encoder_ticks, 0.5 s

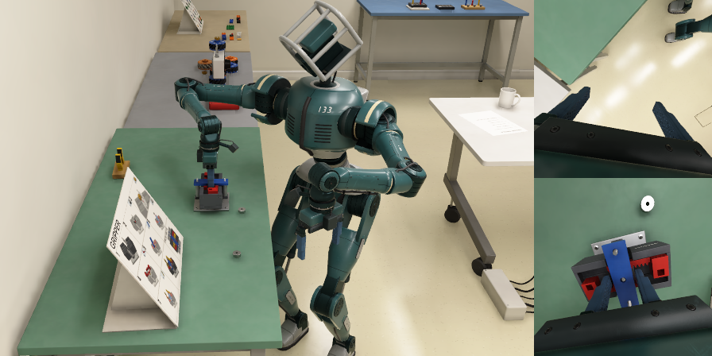R joints 92 69 -97 132 -93 86 -68, 335 -256 92, 0 0 -100, 77 64 0, 42. L joints 84 45 -67 73 -100 106 -80, 551 325 173, 0 0 -100, -96 28 0, 110. Torso joints 365. Base. Camera 1655 977 1046, -71 -53 -46, -60 80 1
3093,2836,950,3544,994,3025,1278,42,2999,2559,1285,2881,913,3254,1137,110,365,0,0,2048

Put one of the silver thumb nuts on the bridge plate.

3172,2737,979,3561,1088,3067,1302,44,3000,2558,1285,2879,913,3255,1136,110,364,0,0,2048
